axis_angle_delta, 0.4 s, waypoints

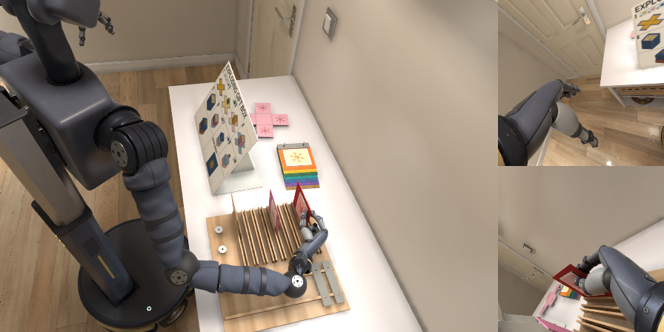R 385 -553 121, 58 82 0, 81 -58 7, 0, tips 15 39 124, 22 53 125, 6 52 125, -10 41 58, -21 41 52. L 317 374 342, 0 0 -100, -100 0 0, 96, tips 15 12 123, 21 -106 124, 4 -106 125, -13 -107 122, -28 -104 102. Base. Camera -168 -729 1002, 50 38 -78, 66 -75 6

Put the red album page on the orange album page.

right position: 0.4 -0.3 2.2; rotation: 0.88 -0.46 0.15 0.1; thumb: 0.2 2.2 -0.9; index: -0.1 -0.8 -0.4; middle: -0.1 -1.1 -0.6; ring: -0.1 0.3 -0.2; little: 0.0 0.1 -0.1
left position: 0.0 0.0 0.0
base: 0.0 0.0 0.0
